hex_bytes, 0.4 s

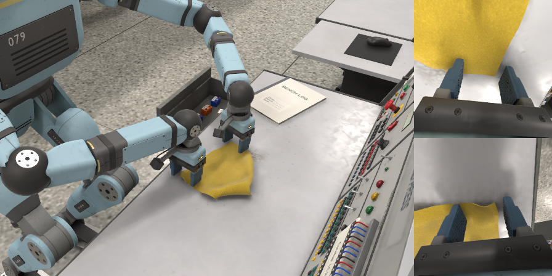R -30 844 920, 0 100 0, -80 0 60, 59. L 117 844 1071, 0 100 1, -68 -1 73, 57. Camera 1021, 2 61 79, 100 -3 0

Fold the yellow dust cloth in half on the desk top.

80B7FE8738008008005F580B7FF85A800800800644
